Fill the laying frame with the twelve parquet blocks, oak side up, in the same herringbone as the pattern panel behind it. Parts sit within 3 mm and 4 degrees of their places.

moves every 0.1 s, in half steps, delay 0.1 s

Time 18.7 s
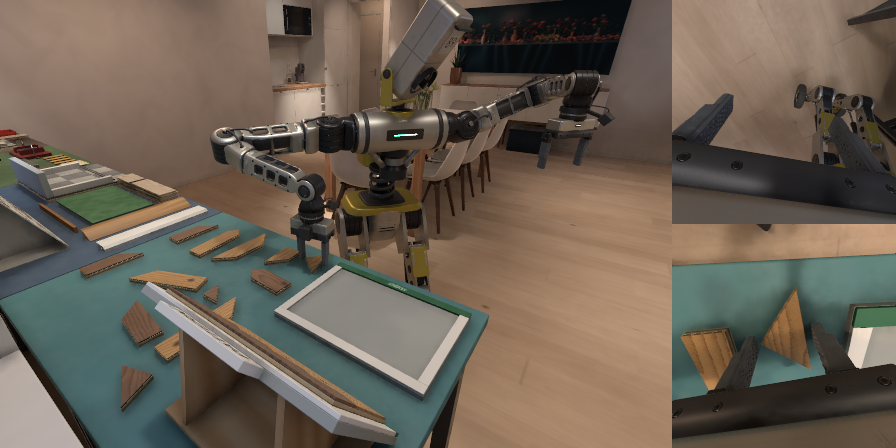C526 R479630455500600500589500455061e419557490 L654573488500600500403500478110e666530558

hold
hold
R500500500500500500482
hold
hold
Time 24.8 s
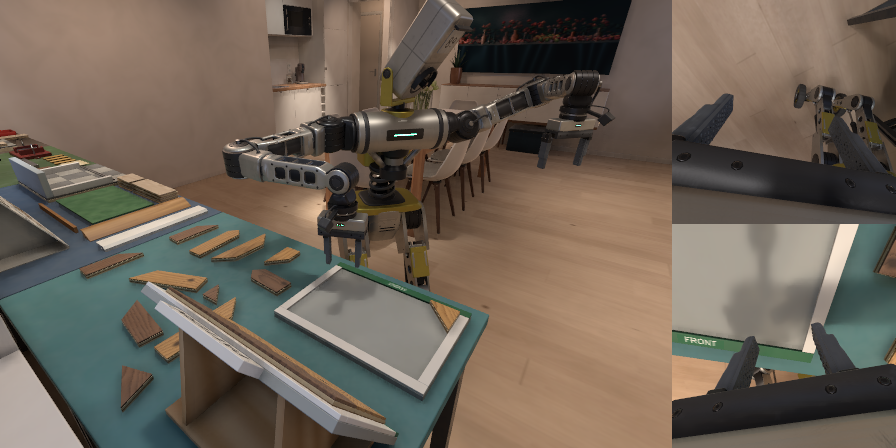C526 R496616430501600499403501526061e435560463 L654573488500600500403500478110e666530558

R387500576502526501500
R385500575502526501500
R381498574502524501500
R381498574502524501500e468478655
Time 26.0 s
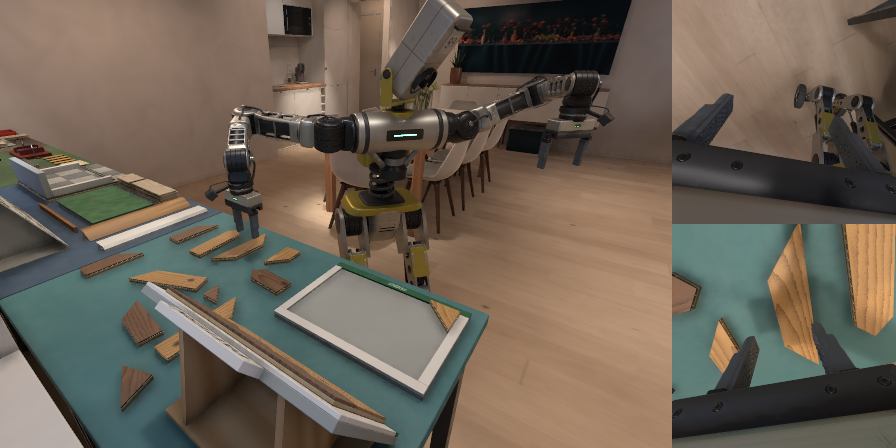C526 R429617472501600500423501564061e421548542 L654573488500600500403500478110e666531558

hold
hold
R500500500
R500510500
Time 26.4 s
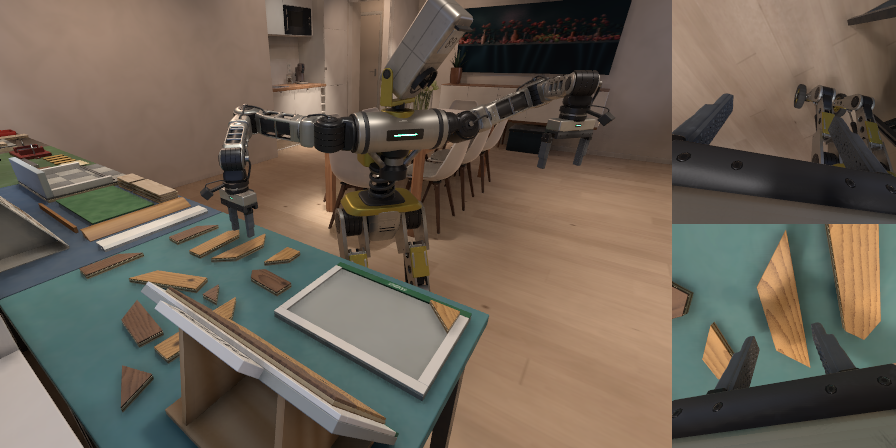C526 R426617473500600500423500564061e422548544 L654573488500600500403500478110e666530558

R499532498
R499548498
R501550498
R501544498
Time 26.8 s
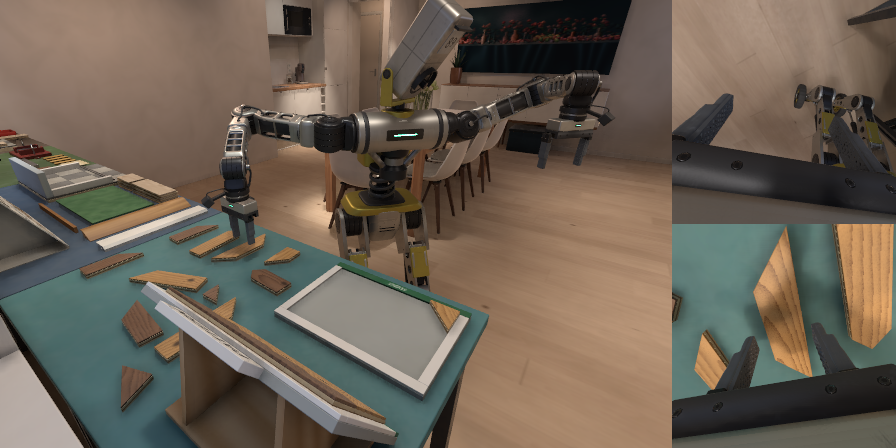C526 R426624473500600500423500564061e421548542 L654573488500600500403500478110e666530558

R500532500e496512491
R500520500e498510499
R500508500
hold
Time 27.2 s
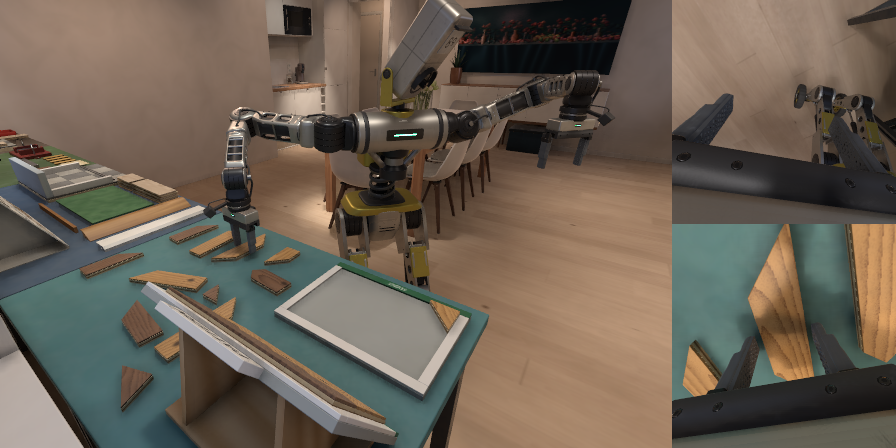C526 R426630472500600500423500564061e420550540 L654573488500600500403500478110e666530558

hold
R500500500500500500482
hold
hold
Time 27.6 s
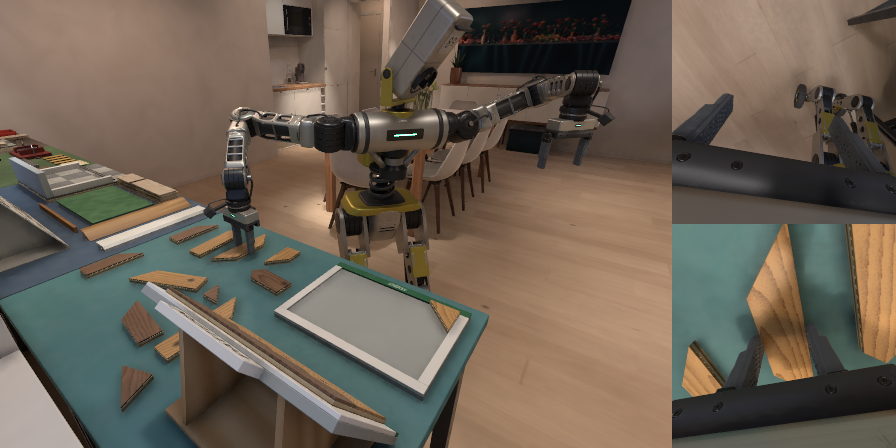C526 R426630473500600500423500564049e420550540 L654573488500600500403500478110e666530558

hold
R500490500
R500468500
R511446491
R537432471500496500500
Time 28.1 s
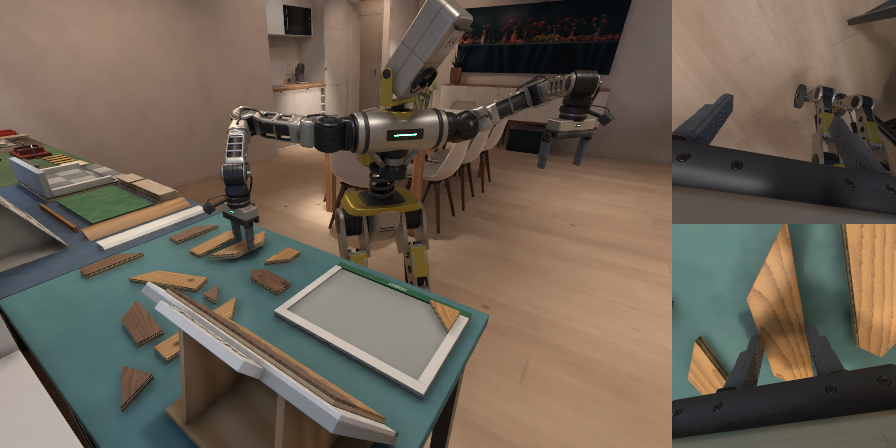C526 R426626472500600500423500564049e420549541 L654573488500600500403500478110e666530558

R566436450500490500500
R590466434499484498500e476514418
R604494428499478498500e477522391
R609504425499476498500
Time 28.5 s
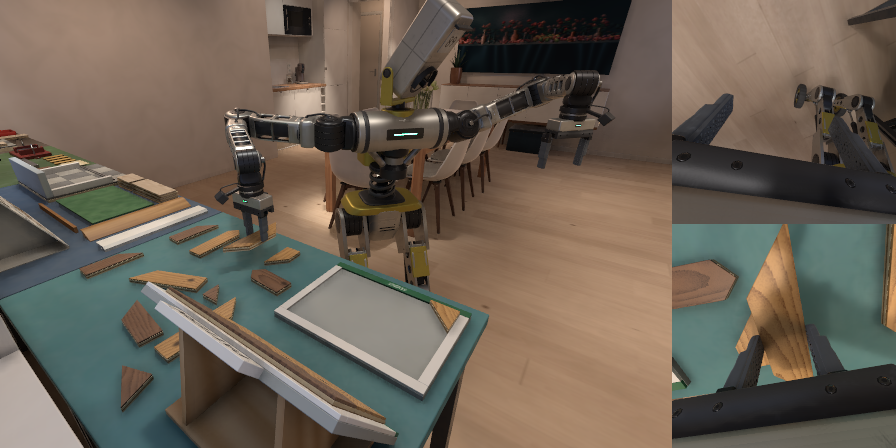C526 R442616461501600499418501557049e417550532 L654573488500600500403500478110e666530558

R613502426499474496500
R609494423497474495500
R607498424497474497500
R606500426497474497500e532514368
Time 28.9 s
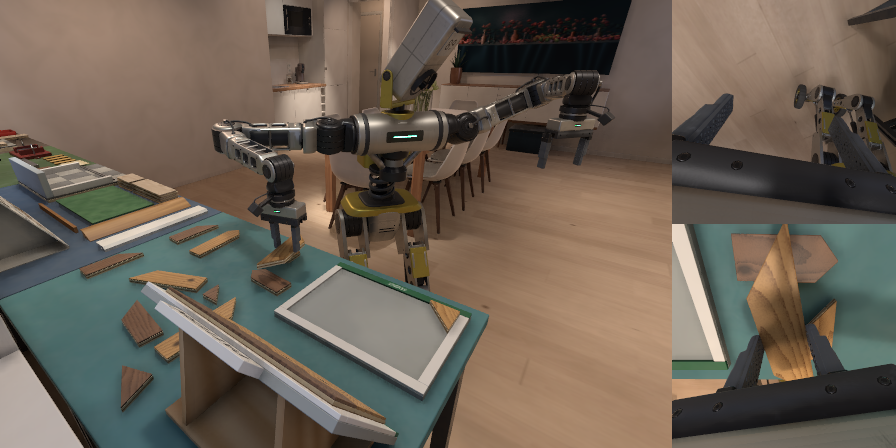C526 R465616445503600499409503540049e416554504 L654573488500600500403500478110e665531558

R608504429499474498500e545510371
R606504426499474496500e557510379
R607504424499474496500e567514388
R609502425497474495500e577514397
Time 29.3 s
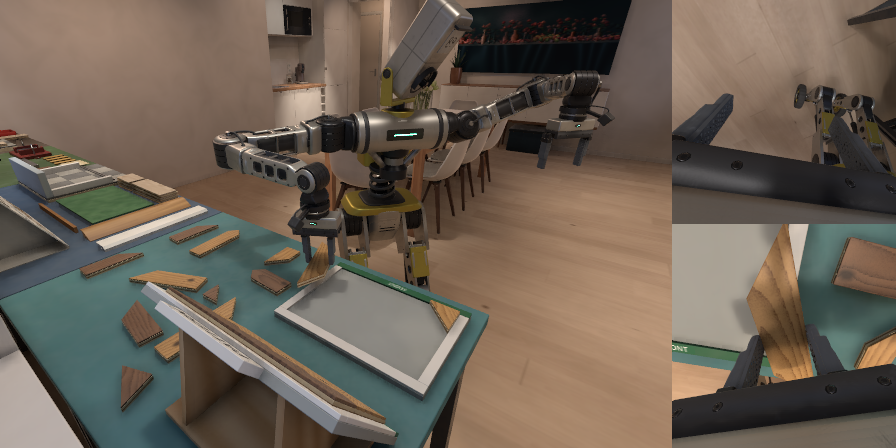C526 R488617429506600500403505522049e425557476 L654573488500600500402500478110e666530558

R610502427497474497500e585510406
R612502430499476498500e593506414
R613500430499476498500
R614500429499474496500
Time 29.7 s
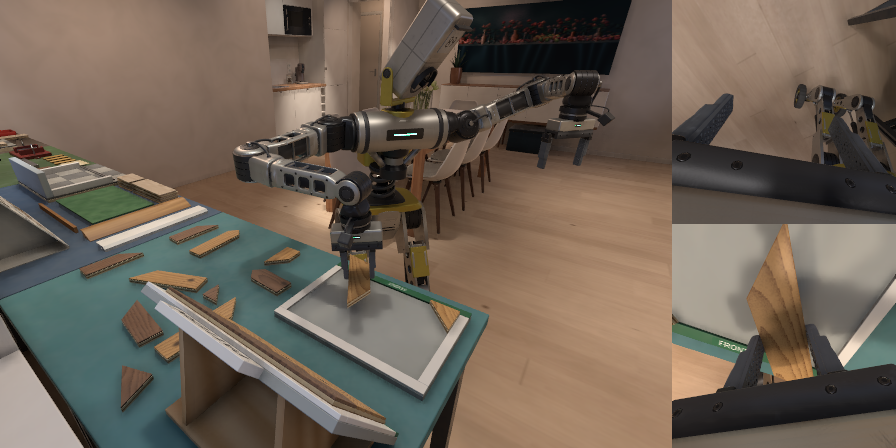C526 R511617414508600500400507504049e444559455 L654573488500600500403500478110e666530558

R610498427499476496500
R602496433499480498500
R587496442497486497500
R563508454
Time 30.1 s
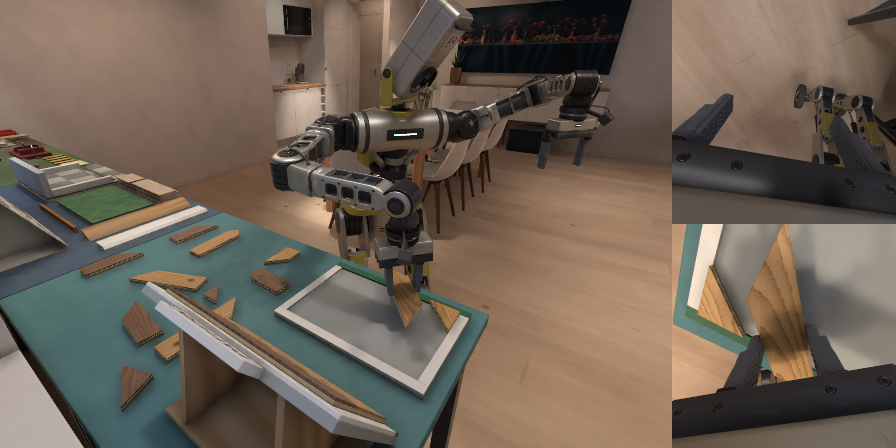C526 R534617400509600502401509488049e468561442 L654573488500600500403500478110e666530558

R539516465
R516512482
hold
hold
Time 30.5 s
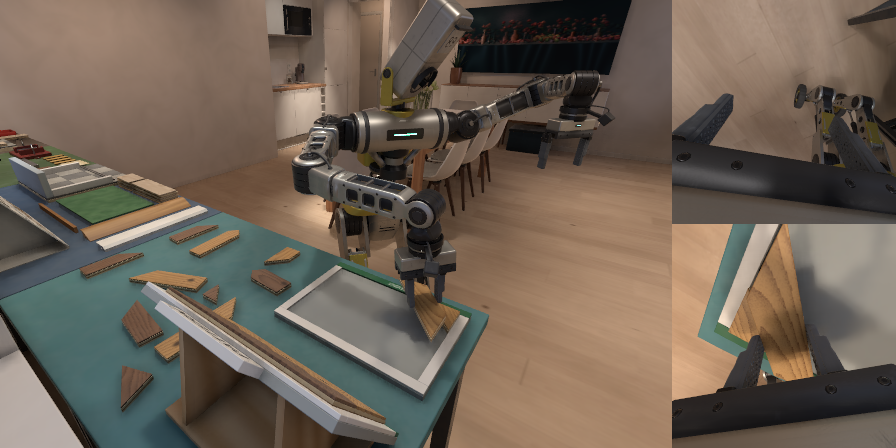C526 R542619394510599501401510486049e481562440 L654573488500600500403500478110e666530558

R498500499
R498506499
R499522498501500498500
R499534498
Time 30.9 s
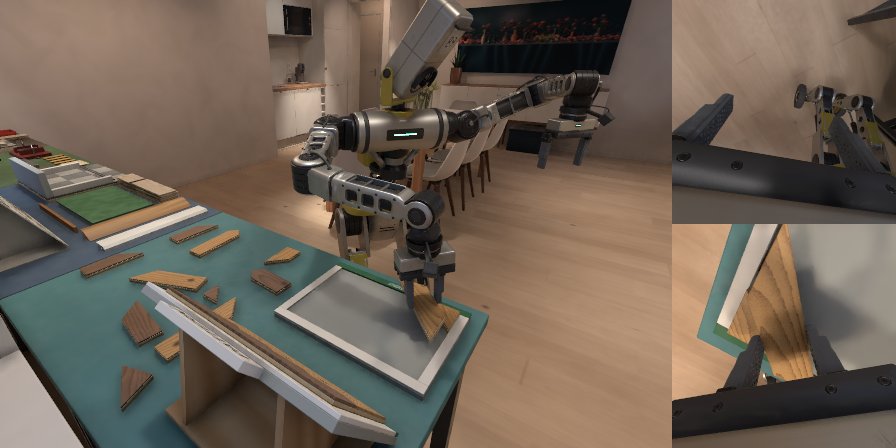C526 R541620394510599501401510486049e480562440 L654573488500600500403500478110e666530558

R501532498501498498500
R505520497
R512510495
R514506496
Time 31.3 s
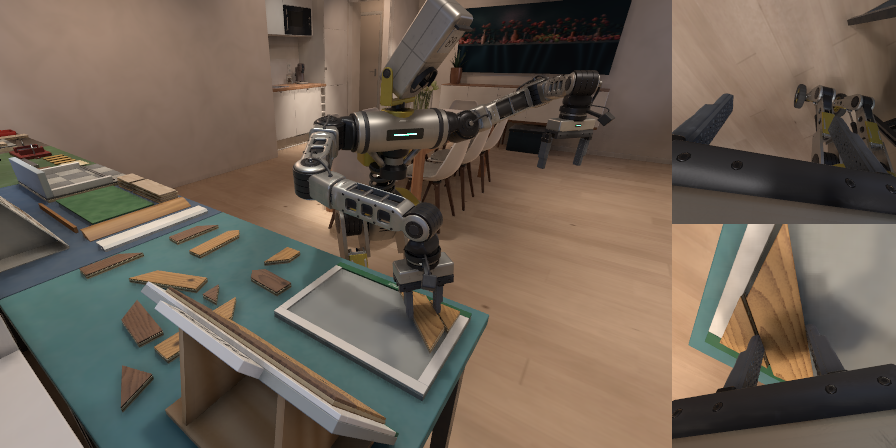C526 R542626393512599502402512486049e481565440 L654573488500600500403500478110e666530558

hold
hold
hold
R500500500500500500515
R500500500500500500513
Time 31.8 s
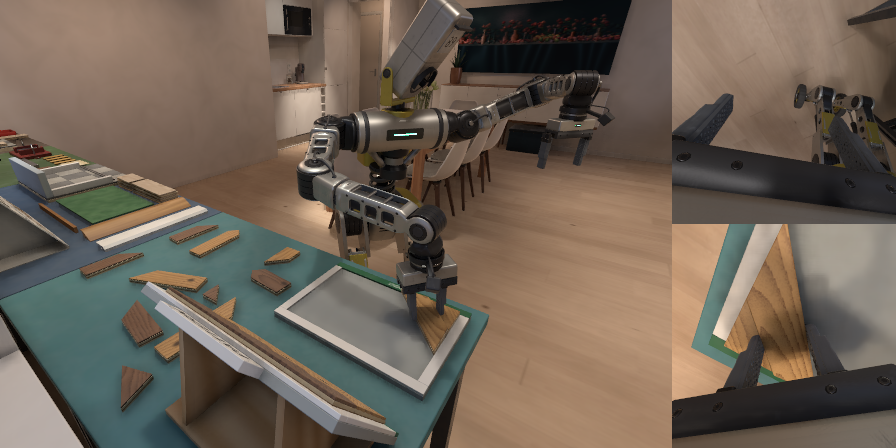C526 R543626393511599502402512486049e483565440 L654573488500600500403500478110e666530558

hold
hold
R504500501
R510500501
R515500500
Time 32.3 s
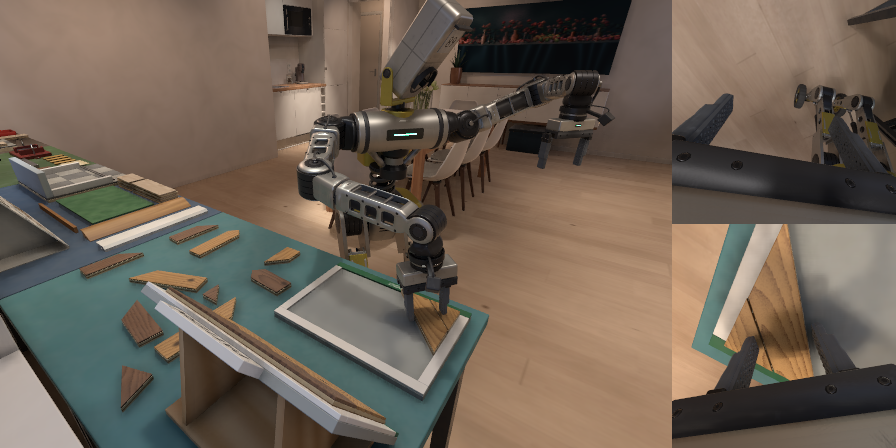C526 R544626393512599502402512486062e484565440 L654573488500600500403500478110e666530558

hold
R497488503
R479458507500502500500
R456440517500510500500
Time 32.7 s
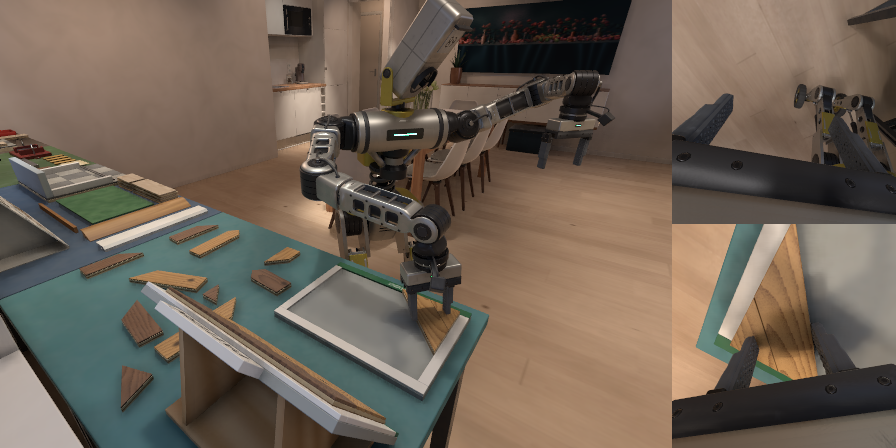C526 R545626393511599502402511486062e485565440 L654573488500600500403500478110e666530558

R425452537500524500500
R401474555502542501500
R395484562501558502500
R398488565501568502500
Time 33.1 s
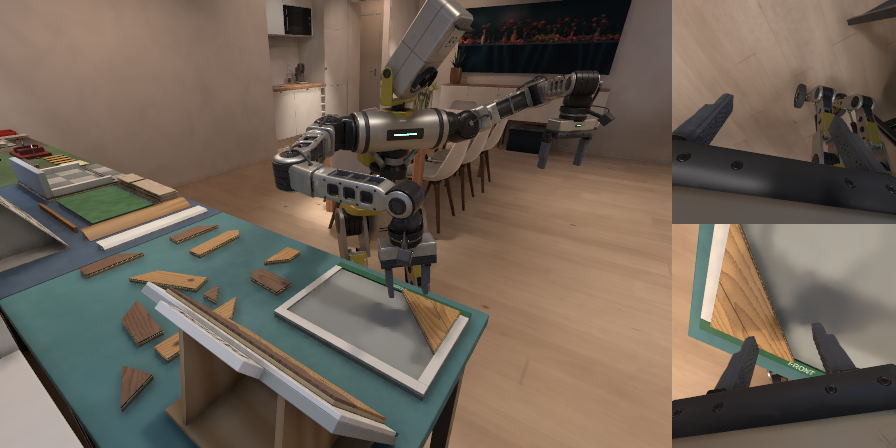C526 R531616400511599499401511503062e466561443 L654573488500600500403500478110e666530558

R400490565501574502500
R398492565503576503500
R397492562503576503500
R395494562504574501500
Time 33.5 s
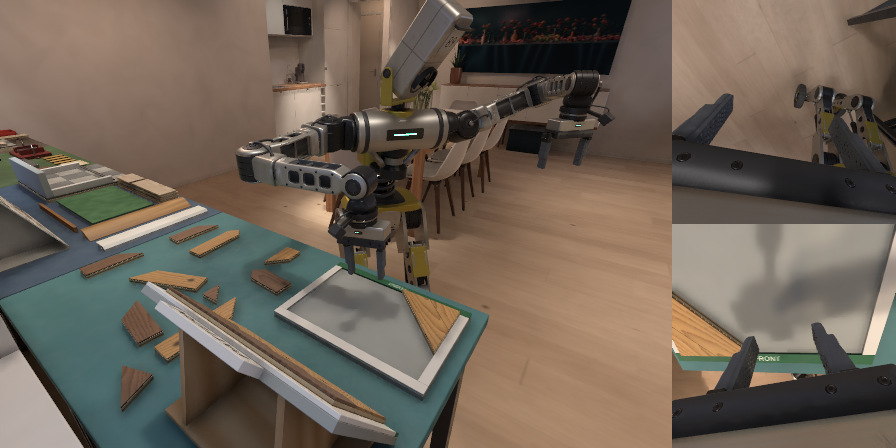C526 R509613414508600494415510552062e444559455 L654573488500600500403500478110e666530558

R394494565504574501500
R393496567504574501500
R397496562506576502500
R398496558506576502500
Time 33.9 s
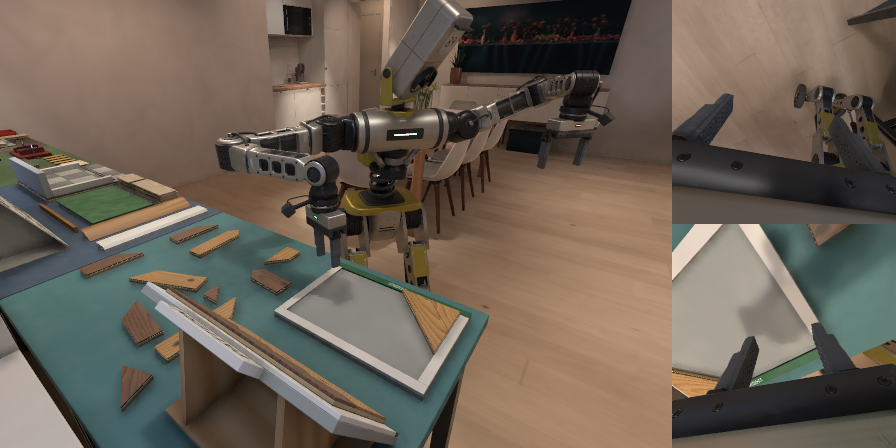C526 R487612428504600493454508588062e426557474 L654573488500600500403500478110e666530558

R394494557504574501500
R393494561504574501500
R394490565504574501500e475492616
R396488564504574501500e483498618
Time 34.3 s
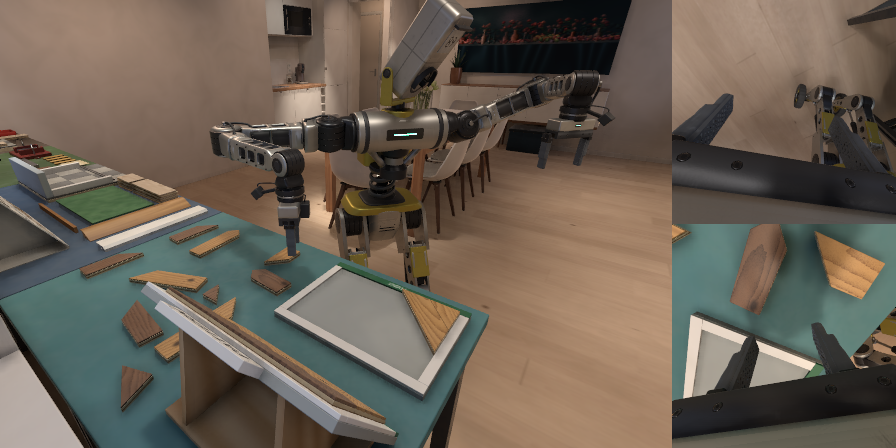C526 R465611440500600494507506600062e417554497 L654573488500600500403500478110e666530558

R399488563504574499500
R399490561502572499500
R396492564502572499500
R396490566502574499500e519498595
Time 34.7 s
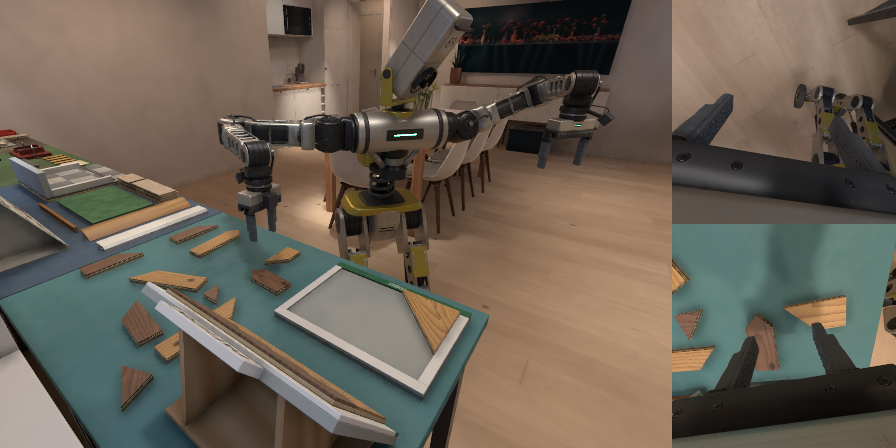C526 R443608454498600497558503581062e416552522 L654573488500600500403500478110e666531558

R396488564502574499500e522500583
R398488560502572499500e522500569
R396490564502570499500e523496559
R396494566502564499500e523496552
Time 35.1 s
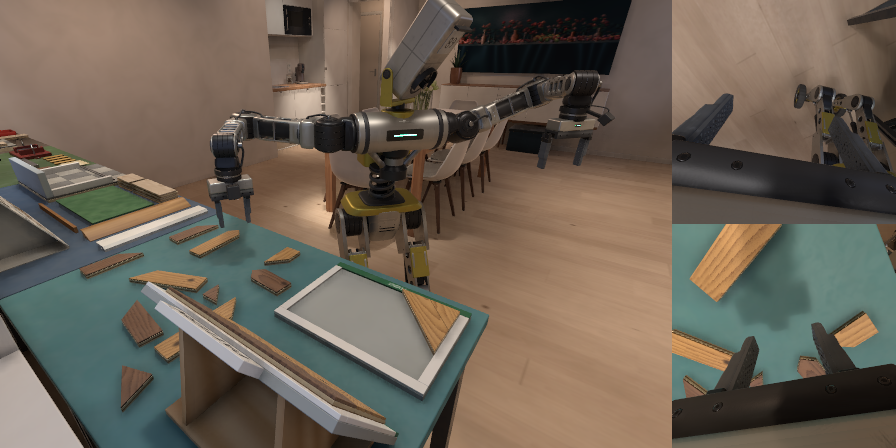C526 R421606467499600499592501539062e420552540 L654573488500600500403500478110e666531558

R400498565502548499500e518498538
R411500556500530500500
R427500544500514500500
R450498529
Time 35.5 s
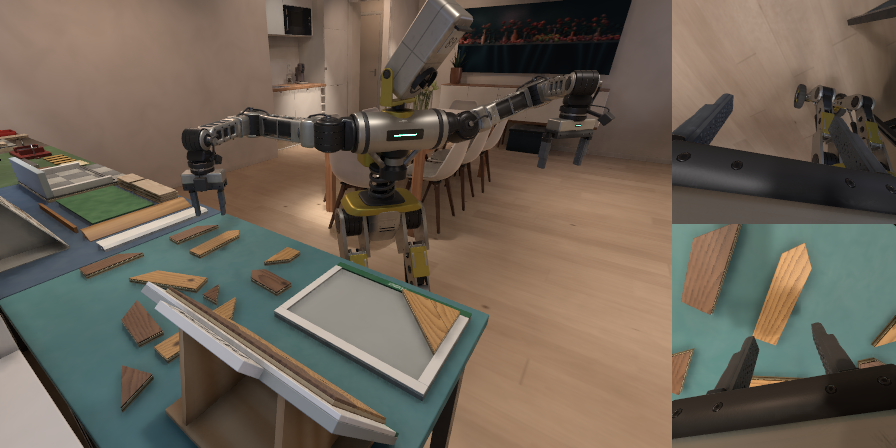C526 R400605481501600500600499504062e424552549 L654573488500600500403500478110e666530558

R475498514
R493500504499500502500
R500500500
hold
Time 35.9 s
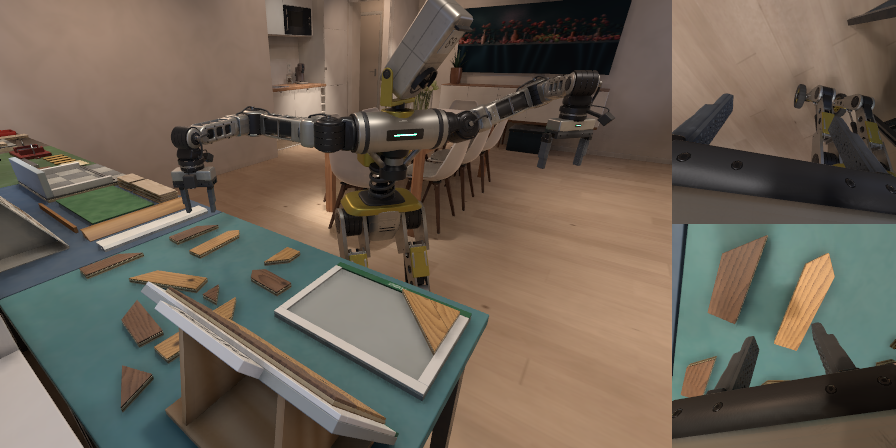C526 R394605485501600500600499501062e425551550 L654573488500600500403500478110e666531558

B500500498
B501500492
B502500481
B505500469
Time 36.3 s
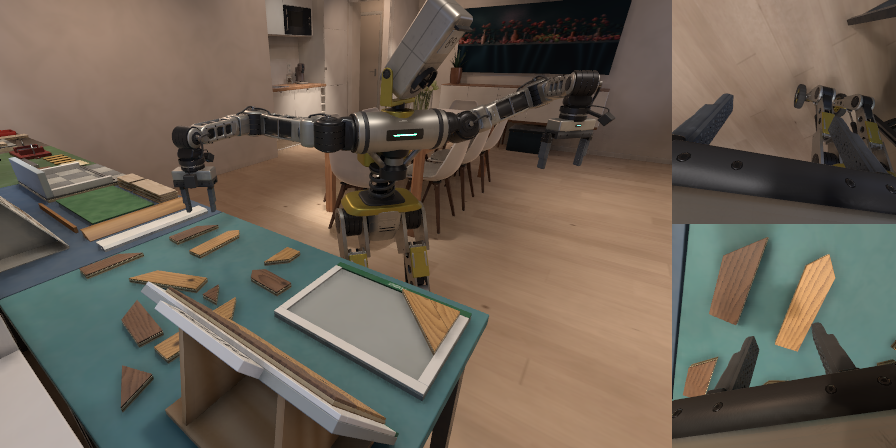C526 R393605486500600500600500501062e425551551 L654573487500600500402500479110e666531557

R499500502 B507500458
L499500498 B508500449
L499500498 B509499440
B510499433
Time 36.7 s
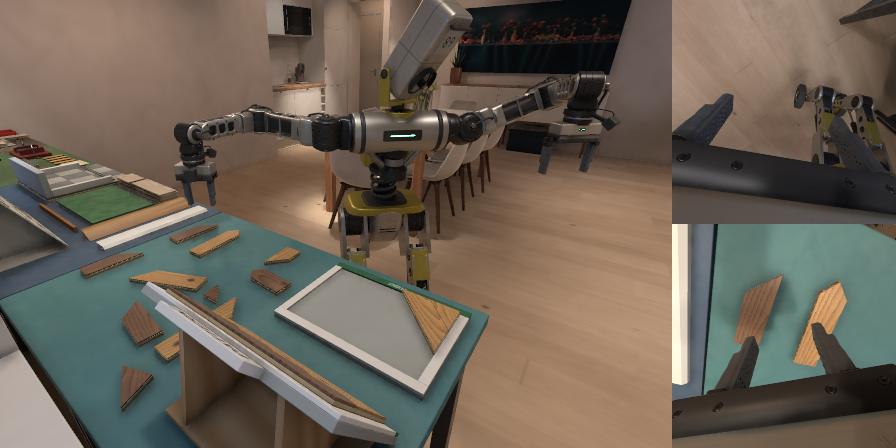C526 R389605501500600500599500489062e428551562 L647573471500600500400500490110e668530539

B511499427
R499500502 B512499423
L500500500 B513499420
B513499420
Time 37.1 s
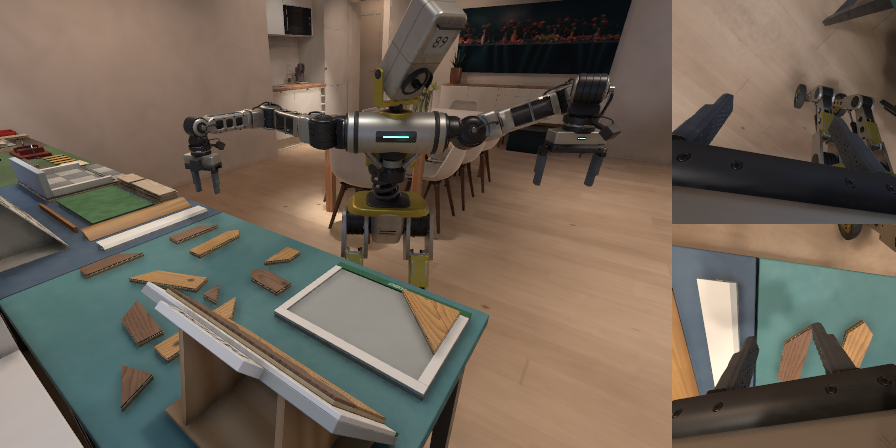C526 R385605530500600500595500468062e436551581 L631573446500600500401500511110e665530508

B512499421
B511499424
B511500428
B510500434
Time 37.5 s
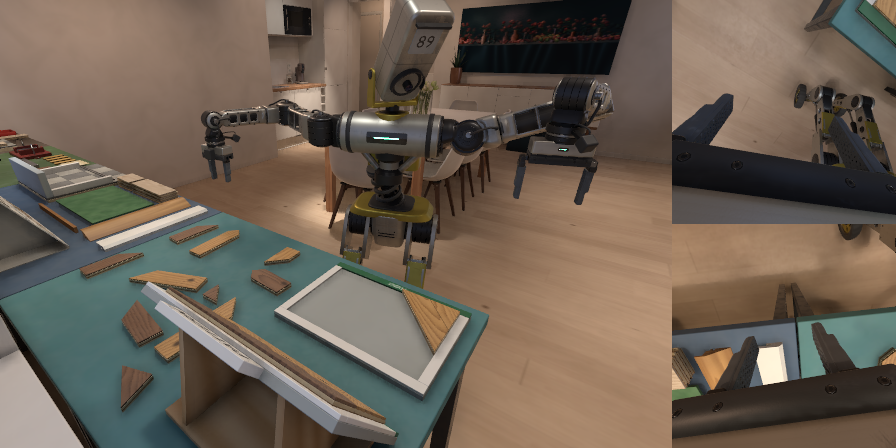C526 R388605561500600500585500447062e449551599 L608573422500600500406500534110e655530474

B509500441
B508499450
R498500499 B507499460
R499500498 B505500471
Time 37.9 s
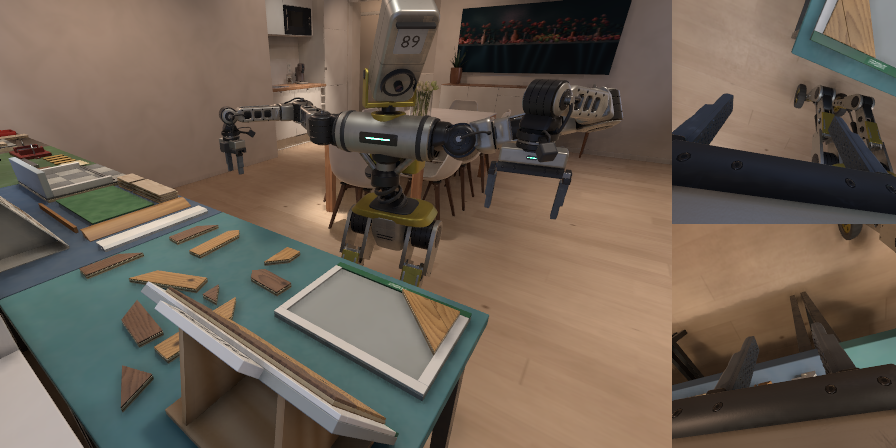C526 R395605584500600499574500433062e462551610 L586573408500600500414500550110e643530451

L502500501 B502500482
R501500498
B501500504
L500500500 B502500513
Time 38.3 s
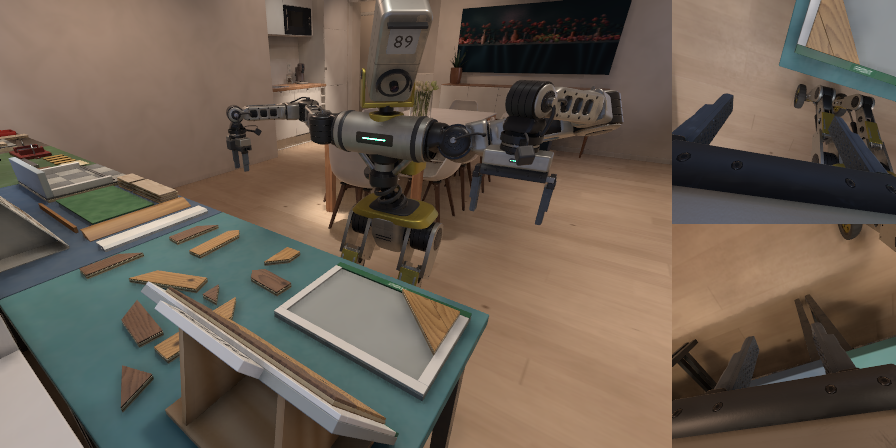C526 R398605592500600500570500428062e467551614 L579573404500600500417500555110e638530444

B503500520
B503500528
R499500498 L502500501 B504500536
L502500501 B505500543
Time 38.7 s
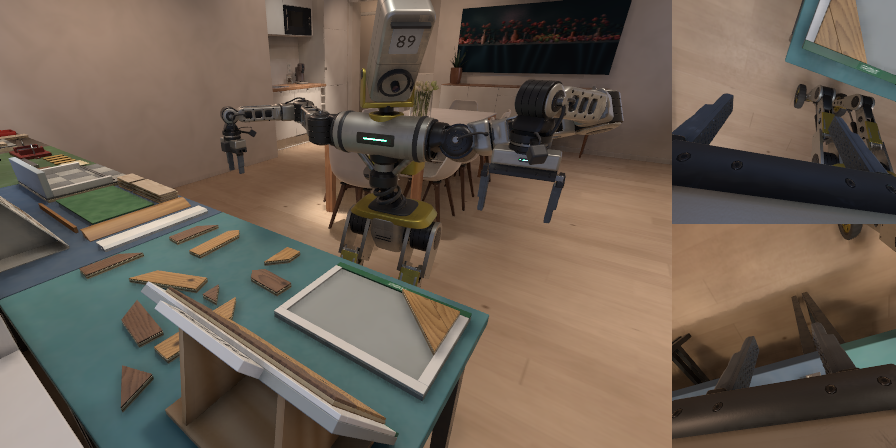C526 R394605583500600500574500432062e461551609 L585573406500600500414500551110e641531449

B506501550
B506501556
L502500501 B507501562
R500500500 B508500567
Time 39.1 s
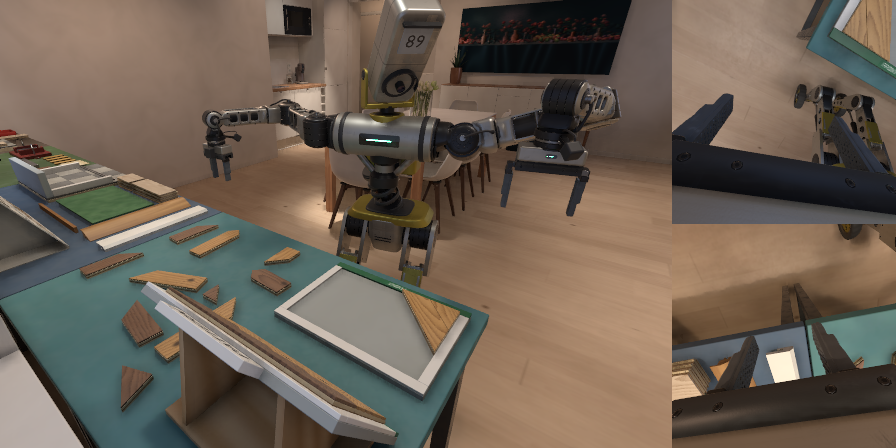C526 R385605559500600500583500444062e448551594 L600573412500600500407500538110e650531463

B508500572
R499500498 B508500577
B509501580
L502500501 B510501582
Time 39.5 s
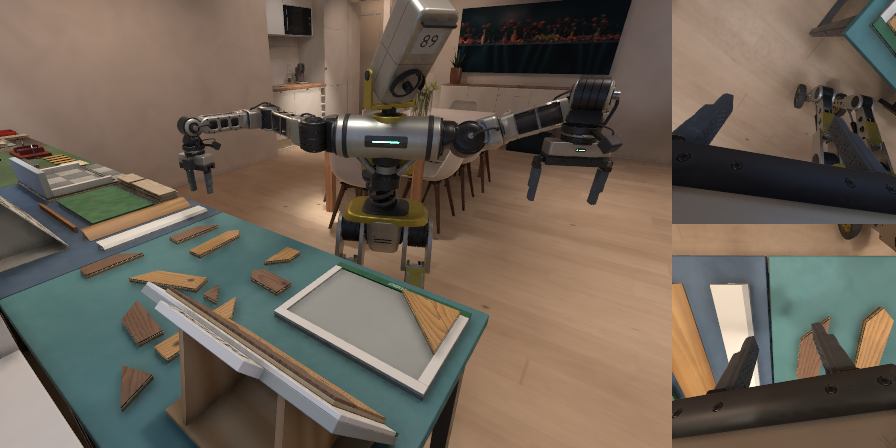C526 R379605523500600500593500462062e432551571 L620573425500600500402500517110e658531485

B510501584
B509501585
B509501585
B510501584
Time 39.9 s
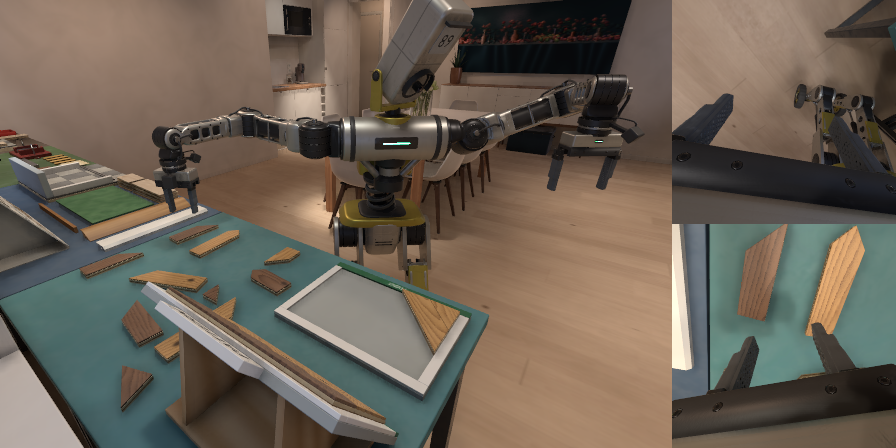C526 R382605479500600500599500486062e422551539 L640573444500600500400500493110e662531512

B510500583
B509500580
B508501577
B508501574
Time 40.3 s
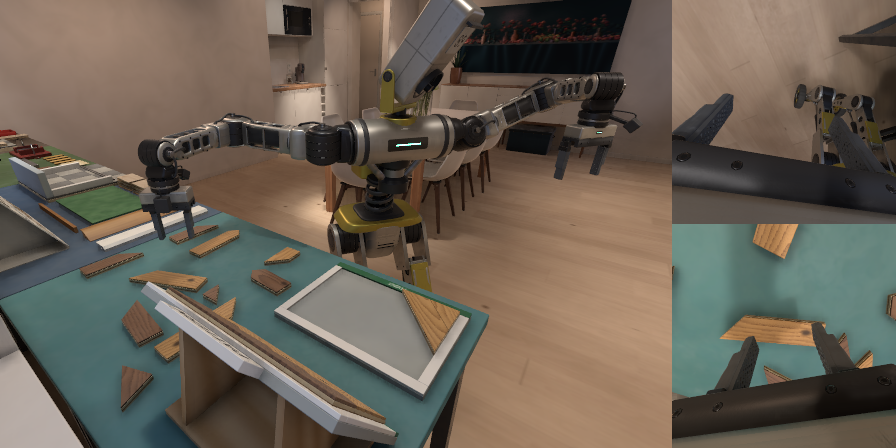C526 R395605439500600500599500511062e419551507 L653573468500600500405500468110e658531539

B508500570
B508500564
R499500502 L498500499 B507500558
B506501552
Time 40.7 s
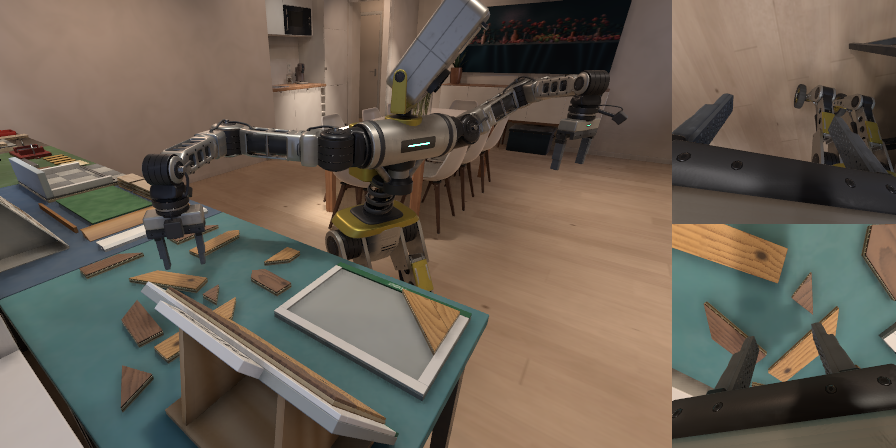C526 R413605408500600500595500531062e423551479 L660573490500600500414500449110e650531560

B505501546
L500500500 B504500539
B503500531
R498502501 B503500523
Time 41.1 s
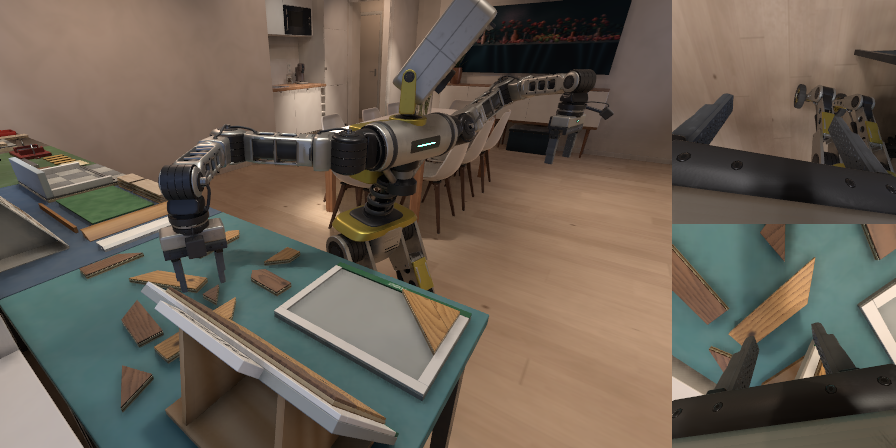C526 R429605390500600500590500544062e429551462 L662573505500600500422500438110e643531574

R498500501 L501500498 B502500515
R498500501 B501500507
hold
hold
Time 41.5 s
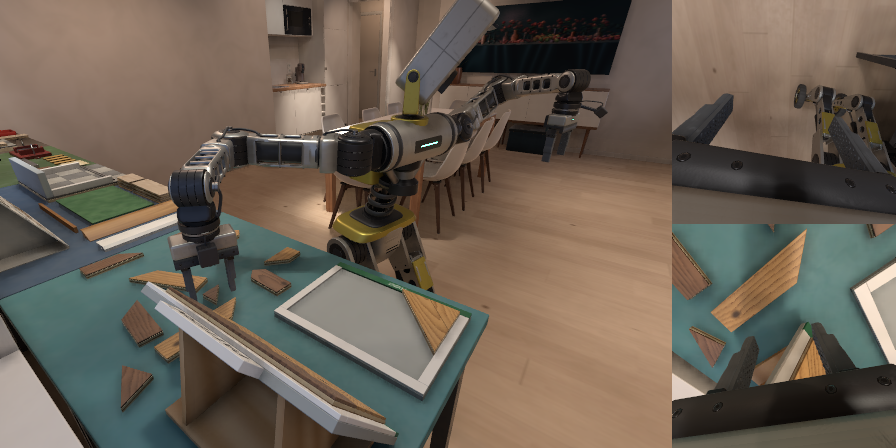C526 R435605384500600500587500549062e431551456 L663573510500600500425500434110e640531578

hold
hold
R472512482
R440526462
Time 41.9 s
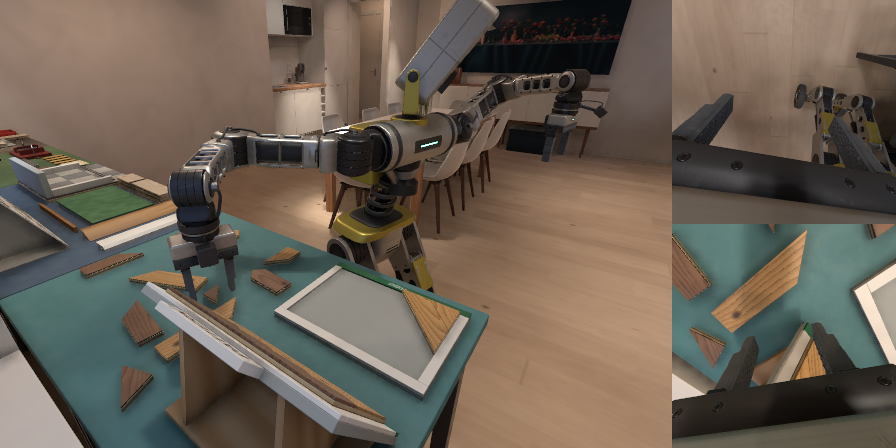C526 R434605384500600500587500549062e431551457 L663573510500600500425500434110e640531578

R413538448500502500500e502514442
R401540439e506518427
R409540424e515518404
R429536415e524514388
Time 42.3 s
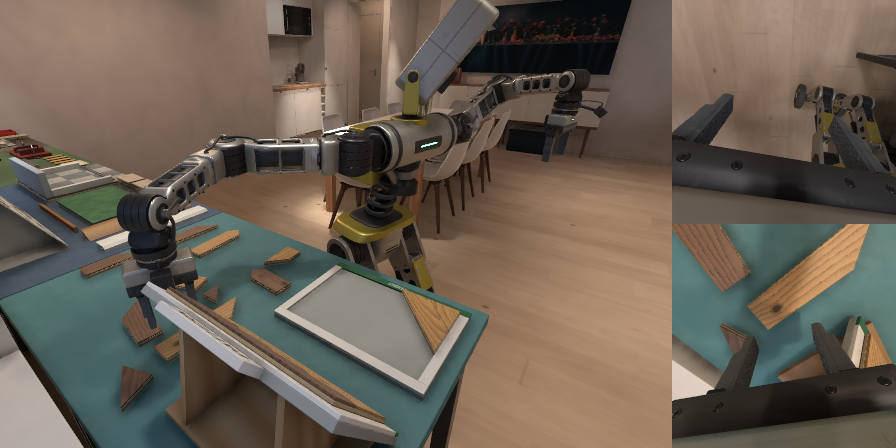C526 R416613373501600500588499548062e432553445 L663573511500600500425500434110e640531578

R450528421e536514390
R464518436499502502500
R481508463
R494502486
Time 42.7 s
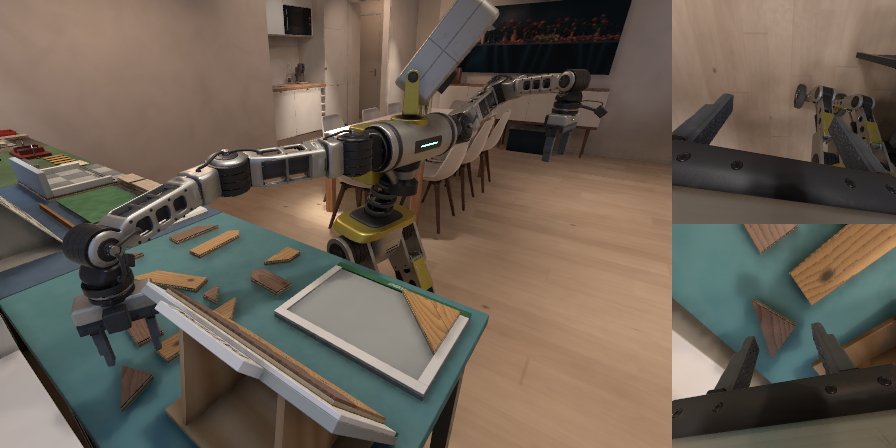C526 R406618358501600500588499547062e439556423 L663573510500600500425500434110e640531578

hold
R500500500499500502500
hold
hold
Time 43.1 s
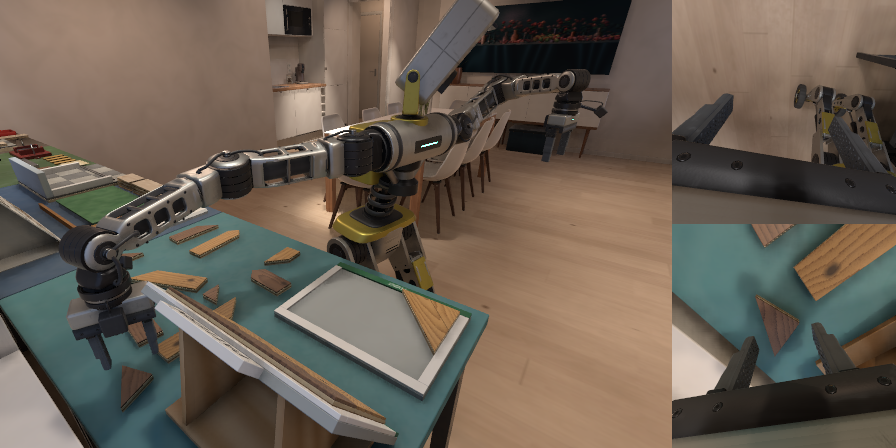C526 R406618357500600500588500547062e440556420 L663573510500600500425500434110e640531578

R500524494
R501544490
R501546488
R500538492
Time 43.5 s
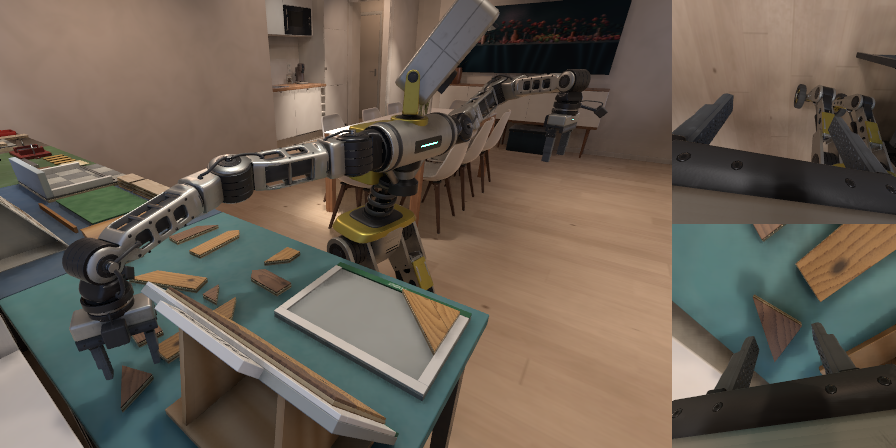C526 R406624356500600500588500547062e441557418 L663573510500600500425500434110e640531578

R499528496
R498520499
R500510500
hold
